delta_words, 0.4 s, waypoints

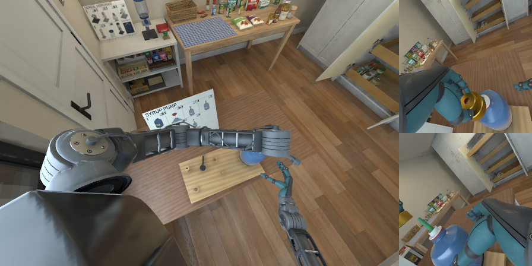R 364 685 133, -51 27 82, 85 0 52, 96, tips 15 -12 123, 21 106 124, 4 106 125, -13 107 122. L 288 548 219, -1 100 0, -59 -1 -81, 30, tips 13 -25 124, 24 -71 125, 6 -70 124, -10 -42 56. Base. Camera 1668, 0 90 44, 100 0 0

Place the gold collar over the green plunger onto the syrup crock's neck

R right 0t500500500i500500500 L right 35 down 1 away 28 tipaway 1 ccw 13 close 15t504471490i497519495m500514496r500499500 B500500500
